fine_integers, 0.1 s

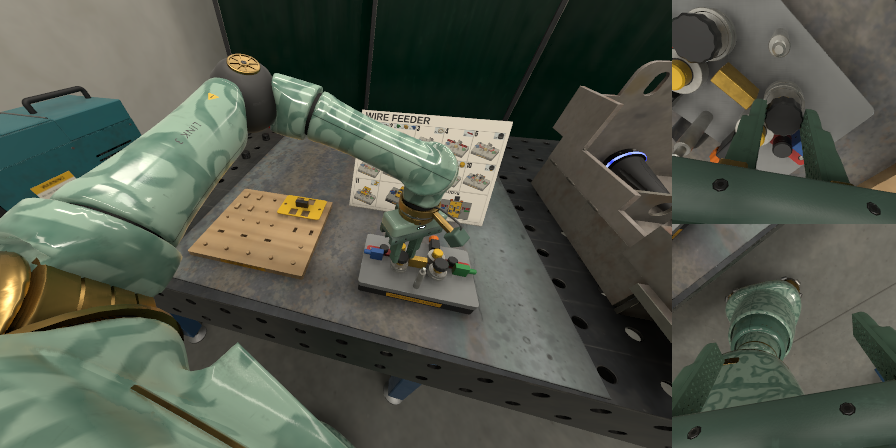R 334 -195 333, 0 0 -100, 0 -100 0, 110. L 482 103 105, 0 -1 -100, -80 60 0, 30. Base. Head 35 44. Camera 145 47 497, 59 41 -70, 57 -82 0
33449,-19485,33268,-31414,0,20,11000,48187,10341,10543,14004,-28091,69,3014,0,0,0,6106,7689

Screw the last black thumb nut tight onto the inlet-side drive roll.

33452,-19468,33266,-31415,1,14,11000,48236,10350,10577,8060,-30321,57,2458,7,1,2,6104,7689
